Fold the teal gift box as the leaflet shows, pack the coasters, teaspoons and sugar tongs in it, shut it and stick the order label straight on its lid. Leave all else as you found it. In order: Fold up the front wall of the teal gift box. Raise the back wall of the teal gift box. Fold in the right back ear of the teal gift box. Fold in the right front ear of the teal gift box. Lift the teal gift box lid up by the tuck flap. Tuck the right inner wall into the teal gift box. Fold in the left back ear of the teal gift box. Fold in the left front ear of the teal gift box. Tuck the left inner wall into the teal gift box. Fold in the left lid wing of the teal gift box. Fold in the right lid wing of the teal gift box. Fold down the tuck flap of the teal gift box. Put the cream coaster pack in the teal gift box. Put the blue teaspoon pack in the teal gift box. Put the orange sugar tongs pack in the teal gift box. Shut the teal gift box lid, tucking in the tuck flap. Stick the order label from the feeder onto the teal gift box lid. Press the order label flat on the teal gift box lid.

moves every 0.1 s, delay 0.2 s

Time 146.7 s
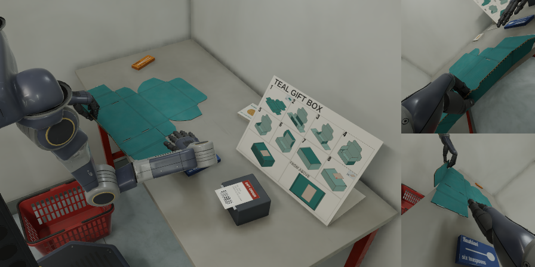C542 R482741481490597523463475589029t555604574i527641600m504653602r483645597l460623585e430707423 L394737536521597511413524457000t516458624i521444626m505447625r488450620l473450609e309693463

Ri500500499 Lt499476489i499519492m500504499r500501500
Ri500504495 Lt502463479i498526487m500508497r501503499
Lt502459475i495527486m500509496
L500500499500501500500t500458473i492525486r501503499
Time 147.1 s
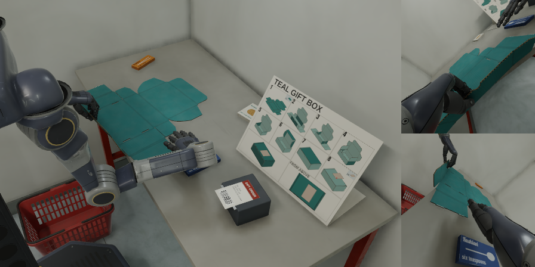C542 R482741481490597523463475589028t555604574i526639602m504653602r483645597l460623585e430707423 L393737536521597511413524457000t518458625i525445626m504448625r488451620l473450609e309693463

L499500500t501459474i496527485
L499499500500501500500m501509495r500504498
L498499501500502500500
L498499501500503500500
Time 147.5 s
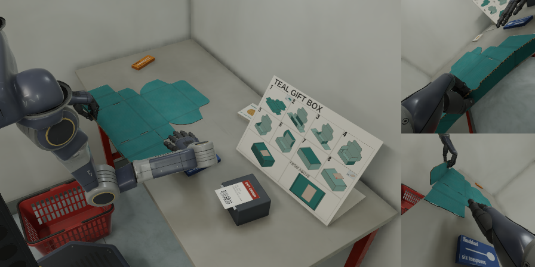C542 R482741481490597523463475589028t555604574i526640601m504653602r483645597l460623585e430707423 L393737536521597511412524458000t517457624i521445626m504448625r488450621l473450609e309693463

L499499501500503500500
L499499501500503500500
L498499501500503500500
L498499501500504500500
